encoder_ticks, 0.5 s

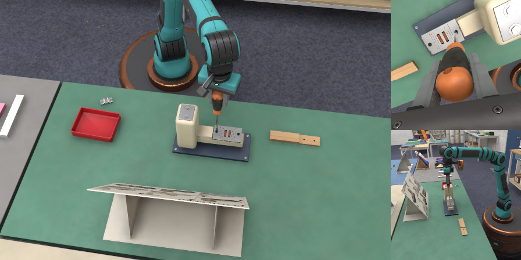R joints -24 14 67 0 99 -143, 726 290 251, 0 -1 -100, -23 -97 1, 33. Camera 1518 351 1295, -54 -9 -83, -14 99 -2
1779,2207,2807,2044,3177,422,33

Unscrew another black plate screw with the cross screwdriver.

1782,2203,2812,2048,3173,1187,24
